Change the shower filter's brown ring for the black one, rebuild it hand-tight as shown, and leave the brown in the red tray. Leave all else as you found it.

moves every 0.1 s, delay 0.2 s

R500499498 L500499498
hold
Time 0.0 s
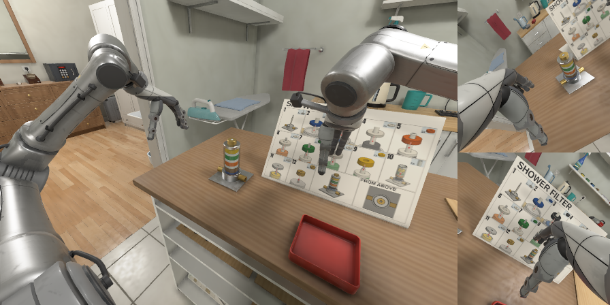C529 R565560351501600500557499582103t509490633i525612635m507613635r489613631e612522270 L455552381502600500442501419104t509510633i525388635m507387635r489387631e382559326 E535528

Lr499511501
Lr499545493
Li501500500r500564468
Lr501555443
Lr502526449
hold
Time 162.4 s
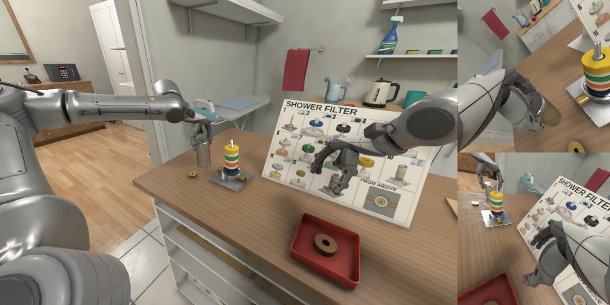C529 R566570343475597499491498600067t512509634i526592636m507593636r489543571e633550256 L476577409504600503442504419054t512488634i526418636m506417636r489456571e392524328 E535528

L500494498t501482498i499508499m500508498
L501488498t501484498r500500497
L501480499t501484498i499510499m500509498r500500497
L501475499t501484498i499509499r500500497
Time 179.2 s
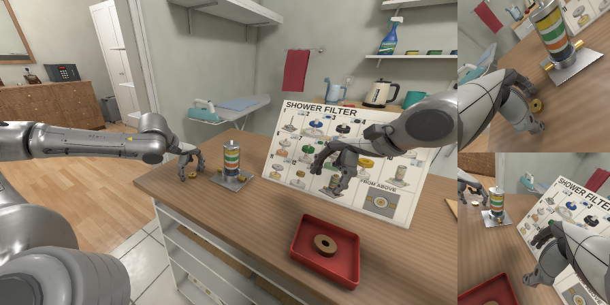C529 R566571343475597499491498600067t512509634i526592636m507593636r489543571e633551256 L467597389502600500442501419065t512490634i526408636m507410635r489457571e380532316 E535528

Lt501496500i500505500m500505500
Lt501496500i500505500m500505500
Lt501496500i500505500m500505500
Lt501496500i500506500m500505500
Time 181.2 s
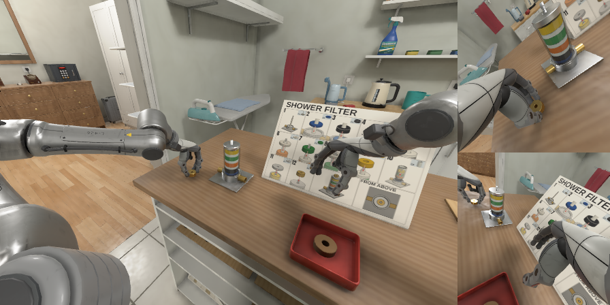C529 R566571343475597499491498600067t512509634i526592636m507593636r489543571e633551256 L467593389502600500442501419023t515472634i526433636m507433635r489457567e380532315 E535528

L502454499t502480495r500499497
L508454499t502480495r500499497
L516458499t502479494r500499497
L526462499500500501500t502479494
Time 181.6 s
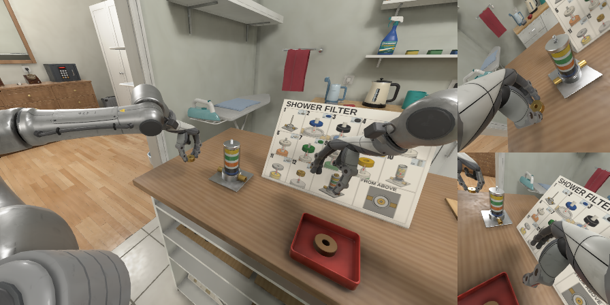C529 R566570343475597499491498600067t512509634i526592636m507593636r489543571e633550256 L468576389503600500442502419023t515473634i526433636m507433635r489456564e380532315 E535528

L532464499t502479494r500499498
L534466499t502479494r500498499
L535469498t502479494
L538476497t502479494e528475519
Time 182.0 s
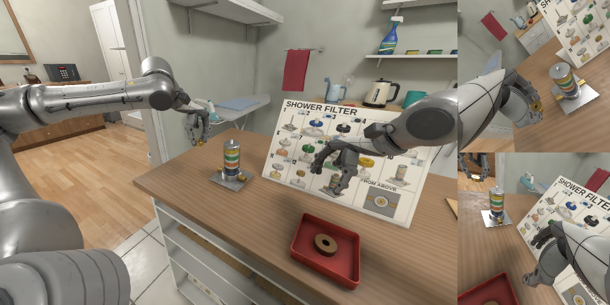C529 R566570343475597499491498600067t512509634i526592636m507593636r489543571e633550256 L477563389502600500442501419023t515472634i526433636m507433635r489455561e386526321 E535528

L540484495t502479494
L539491495t502479494
L535497495t502479494
L526501496t502479495m499510497
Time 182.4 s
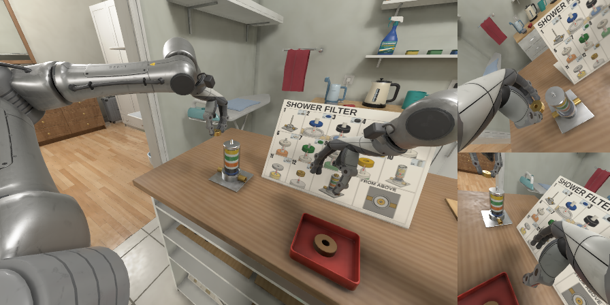C529 R566570343475597499491498600067t512509634i526592636m507593636r489543571e633550256 L494553388502600500442501419023t515472634i526433636m507433635r489453560e397516329 E535528

L517503495t502479495
L509505496t502479494
L504506497t502480494
L501504498t502480494
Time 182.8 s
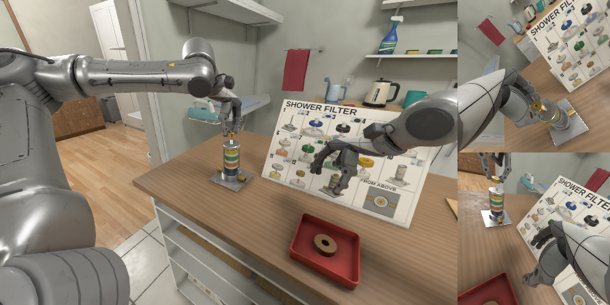C529 R565570343475597499491498600067t512509634i526592636m507593636r489543571e632550256 L503554387501600500442501419023t515472634i526433636m507433636r489453560e404512333 E535528

Lt501480494
Lt501480494
Lt501480494
Lt501480494
L501499498t501480494
L501499497t501480494
L501500497t501480494
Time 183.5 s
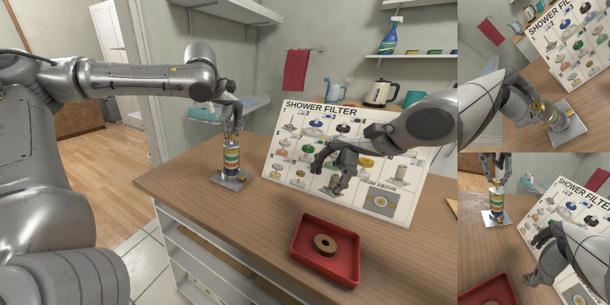C529 R565570343475597499491498600067t512509634i526592636m507593636r489543571e632550256 L504556387502600500442501419023t515472634i526433636m507433636r489453560e405512334 E535528

L501501497t501480494
L501502498t501480494
L501502498t501480494
L501502498t501480494
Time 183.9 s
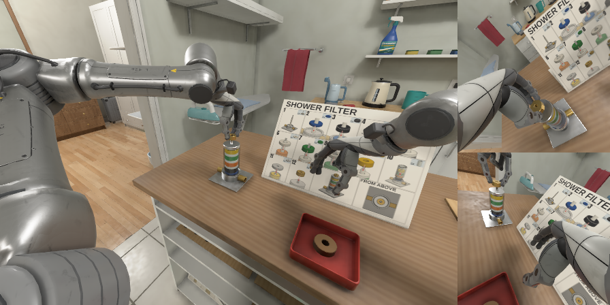C529 R565570343475597499491498600067t512509634i526592636m507593636r489543571e632550256 L504557386502600500442501419023t515472634i526433636m507433636r489453560e405512334 E535528

Lt501480494
L500501498t501480495
Lt501480495
Lt501480495
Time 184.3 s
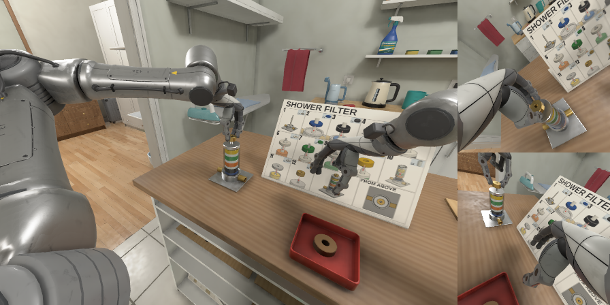C529 R565570343475597499491498600067t512509634i526592636m507593636r489543571e632550256 L504557386502600500442501419023t515472634i526433636m507433636r489453560e405512334 E535528

Lt501480494
Lt501480494
Lt501480494
Lt501480494
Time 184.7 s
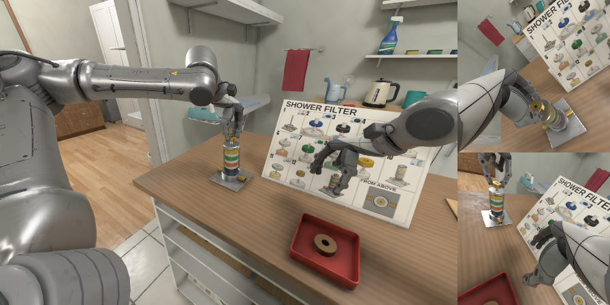C529 R565570343475597499491498600067t512509634i526592636m507593636r489543571e632550256 L504557386502600500442501419023t515472634i526433636m506433636r489453560e405512334 E535528

Lt501480495m500510496
L500500499500501500500t501480495
L500500499500506500500t501480495
L500500499500514500500t501480494
L500499498500525500500t501480494e498500498
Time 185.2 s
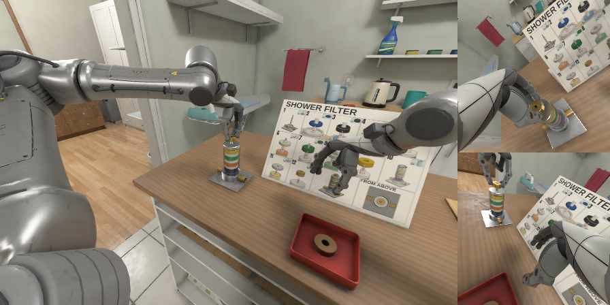C529 R565570343475597499491498600067t512509634i526592636m507593636r489543571e632550256 L504558386502600500441501419023t515472634i526433636m507433636r489453560e405512334 E535528

L501499498500535500500t501479494
L500499498500544500500t501480494
L500500498500550500500t501480495
L500500498500554500500t501480495
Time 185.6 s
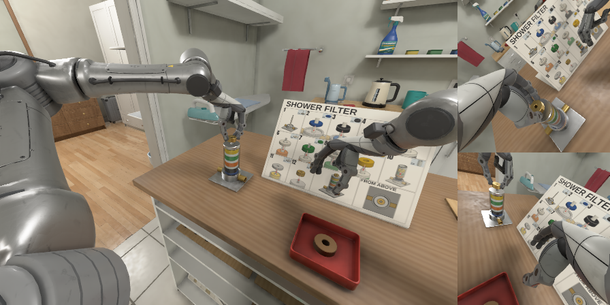C529 R565570343475597499491498600067t512509634i526592636m507593636r489543571e633550256 L505558386501600500414501448023t515472634i526433636m507433636r489453560e403513333 E535528

L500500497499555500500t500480494e532497522
L500499497499557500500t500480494
L500499498499557500500t500480494
L500500498499556500500t500480494e552503528
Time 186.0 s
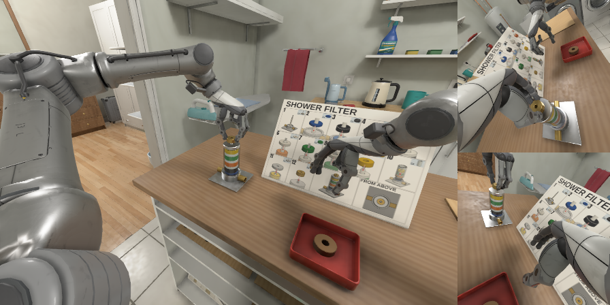C529 R565570343475597499491498600067t512509634i526592636m507593636r489543571e632550256 L505559385501600499402501521023t515472634i526433636m507433636r489453560e410513338 E535528

L500501498499554501500t500480494
L500500497499548502500t500480494
L500500498500542502500t500480494e544504515
L500499498500532502500t500480495
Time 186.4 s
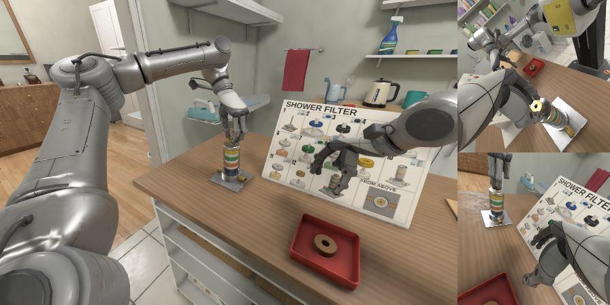C529 R565571343475597499491498600067t512509634i526592636m507593636r489543571e632550256 L504559385501600499445502584023t515472634i526433636m507433636r489453560e428514348 E535528

R500499498 L499499498500521502500t500480494
L500499499500511502500t500480494
Lt500480494
Lt500480494
